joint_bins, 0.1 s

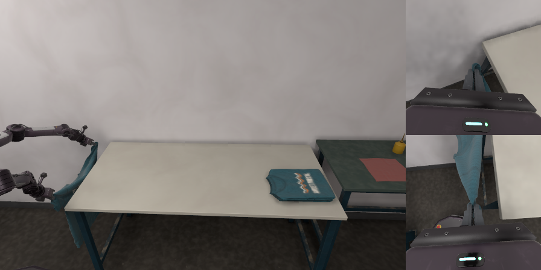R joints 104 -8 -122 102 -30 -11 125, 360 202 46, 16 48 -86, 95 -32 0, 3. L joints 67 71 -88 47 -32 -9 113, 550 769 45, 46 48 -74, 72 -69 0, 3. Torso joints 697. Base. Camera 952 -1156 1123, 21 84 -50, 97 -25 -3

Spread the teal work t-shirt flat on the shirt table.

128 128 128 128 128 128 128 1 128 128 128 128 128 128 128 1 128 135 125 128
